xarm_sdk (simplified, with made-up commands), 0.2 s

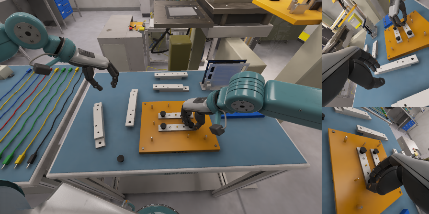R 440 0 46, -5 -8 -100, 50 86 -9, 15, tips 15 30 124, 23 60 125, 6 60 125. L 447 319 136, 3 -2 -100, -70 71 -3, 30, tips 15 -25 125, 24 -69 125, 7 -69 126. Base. Head 18 50. Camera 163 24 445, 61 20 -77, 31 -95 0
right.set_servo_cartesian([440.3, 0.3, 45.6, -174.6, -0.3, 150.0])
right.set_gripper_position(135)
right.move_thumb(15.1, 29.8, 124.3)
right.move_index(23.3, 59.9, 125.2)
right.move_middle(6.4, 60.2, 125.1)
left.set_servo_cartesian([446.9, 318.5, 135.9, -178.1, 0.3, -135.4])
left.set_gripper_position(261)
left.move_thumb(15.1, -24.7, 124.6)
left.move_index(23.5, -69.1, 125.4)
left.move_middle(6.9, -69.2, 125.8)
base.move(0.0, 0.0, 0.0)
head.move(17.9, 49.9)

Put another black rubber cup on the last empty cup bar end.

right.set_servo_cartesian([440.2, 0.3, 46.6, -174.7, -0.3, 150.0])
right.set_gripper_position(125)
left.set_servo_cartesian([410.0, 328.6, 107.6, -178.5, 0.1, -138.6])
left.set_gripper_position(345)
left.move_thumb(15.1, -19.7, 124.6)
left.move_index(23.5, -74.0, 125.4)
left.move_middle(5.9, -74.2, 125.8)
base.move(0.0, 0.1, 0.0)
